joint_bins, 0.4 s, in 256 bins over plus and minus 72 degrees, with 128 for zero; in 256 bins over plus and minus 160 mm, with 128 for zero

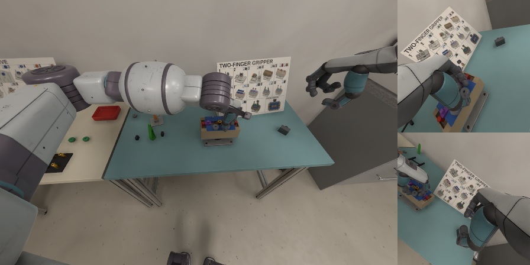R joints 123 77 -84 125 84 -67 25, 614 -297 300, 0 0 -100, 90 43 0, 13, tips 24 34 133, 26 82 135, 9 54 93. L joints 105 36 -87 125 46 -78 71, 616 -37 132, 1 -2 -100, -94 35 -1, 26, tips 22 -35 153, 34 -81 154, 9 -81 154. Torso joints 459. Base. Head 11 51. Camera 202 15 562, 62 12 -77, 18 -98 0

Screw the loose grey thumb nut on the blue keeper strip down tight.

128 128 128 128 128 128 128 30 128 128 128 128 128 128 128 128 128 127 126 129 128 127 120 137 56 127 128 128 128 128 128 128 128 128 128 128 128 128 128 128
